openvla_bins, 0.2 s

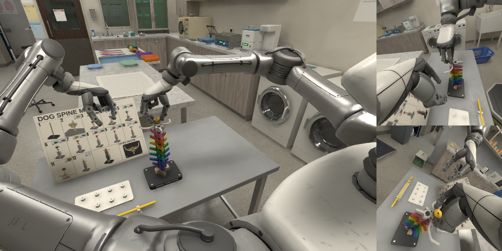R -120 -28 714, 1 85 53, -98 12 -17, 22, tips 16 32 133, 27 71 135, 6 68 133, -11 47 60. L -279 -23 640, 28 90 32, -56 43 -71, 21, tips 14 -24 134, 17 -76 136, 7 -47 80, -11 -43 71. Base. Camera 1394, 0 -86 -51

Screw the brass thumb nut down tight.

128 127 129 126 57 86 50 128 128 128 128 128 128 128 128 128 128 128 128 128 128 128 128 128 128 52 128 128 128 128 128 128 128 128 128 128 128 128 128 128 128
